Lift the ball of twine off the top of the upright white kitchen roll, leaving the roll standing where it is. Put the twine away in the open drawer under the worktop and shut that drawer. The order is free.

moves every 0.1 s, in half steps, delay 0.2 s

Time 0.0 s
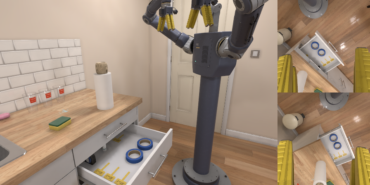C518 R550487567500600500544500410110e526453646 L586487497500600500544500410110e606465421

hold
L487504503
L463510504
L436520507499502502500
L414526509497502503500
L401530512496502505500
L395530512498504508500
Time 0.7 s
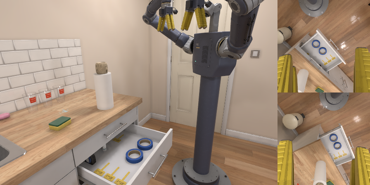C518 R550487567500600500544500410110e526453646 L573491498500600499543500410110e600466424

L395530512497504512500
L395526510494506515500
L397528511493508517500e457510527
L398530509495508517500
L396534508495508519500
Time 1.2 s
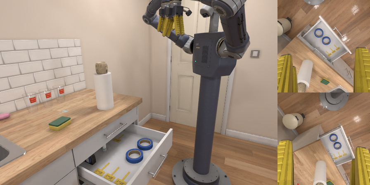C518 R550487567500600500544500410110e526453646 L544499501491599495539499408110e588467431

L398534509492510521500
L397534511492510523500
L395536510494510523500e459532522
L393532510494510521500
L390528508494510521500
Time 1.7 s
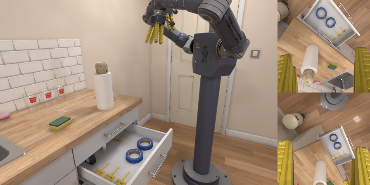C518 R550487567500600500544500410110e526453646 L516508504473596491531499405110e576473438

L389526510496510522500
L393530511496510522500e459540526
L393530511497508520500
L390528513497508518500
L389530512498506514500e455540543
